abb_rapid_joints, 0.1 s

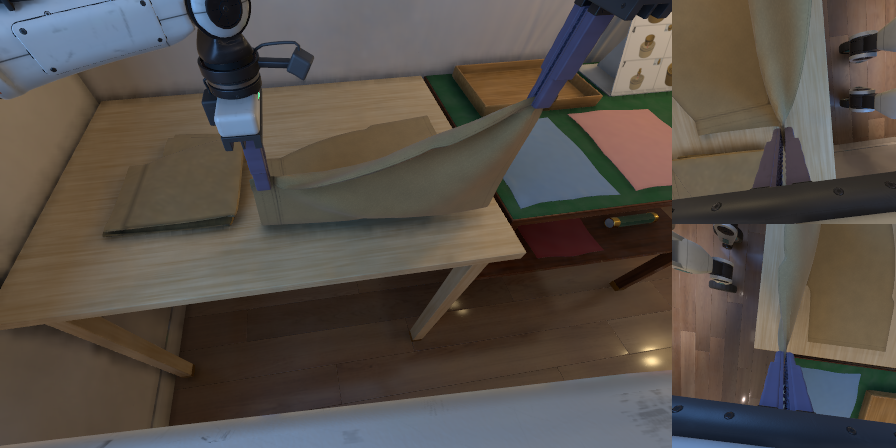R joints 125 48 -117 80 -68 95 -65, 507 -338 1071, -1 0 -100, 100 5 -1, 3. L joints 93 21 -91 82 93 -91 -26, 509 82 942, -1 0 -100, -100 -5 1, 5. Torso joints 353. Base. Head -6 54. Camera 142 -7 1312, 58 -6 -81, -10 -100 0
T_ROB_R: MoveAbsJ [125.2,48.0,-116.7,79.8,-67.5,95.1,-65.2], vmax, fine, tool0;
T_ROB_R: g_MoveTo 2.9;
T_ROB_L: MoveAbsJ [93.4,20.9,-90.7,81.6,93.5,-91.3,-26.5], vmax, fine, tool0;
T_ROB_L: g_MoveTo 5.4;
Set_torso [352.9];
Set_base [0.0,0.0,0.0];
Set_head [-5.6,54.5];

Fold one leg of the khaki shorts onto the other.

T_ROB_R: MoveAbsJ [122.6,43.1,-115.7,70.8,-67.4,95.8,-69.1], vmax, fine, tool0;
T_ROB_R: g_MoveTo 5.7;
T_ROB_L: MoveAbsJ [93.5,19.4,-90.4,77.3,93.2,-91.7,-29.2], vmax, fine, tool0;
T_ROB_L: g_MoveTo 0.0;
Set_head [-5.5,54.4];
